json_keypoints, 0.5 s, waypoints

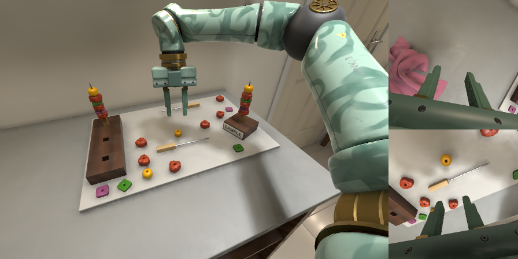R 545 -260 142, -20 13 -97, -51 -86 -1, 34. L 598 325 250, 43 3 -90, 8 -100 1, 44. Base. Head -37 39. Camera 190 -52 401, 62 -47 -62, -61 -80 0
{"right": {"points": [569.5, -275.4, 258.7, 559.0, -237.3, 142.3, 531.6, -283.3, 142.0]}, "left": {"points": [546.4, 321.7, 358.6, 600.8, 293.5, 250.6, 595.4, 356.9, 250.1]}, "base": [0.0, 0.0, 0.000], "head": [-0.651, 0.673]}

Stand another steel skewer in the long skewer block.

{"right": {"points": [565.8, -294.2, 222.1, 568.9, -237.6, 113.0, 520.9, -261.5, 112.4]}}
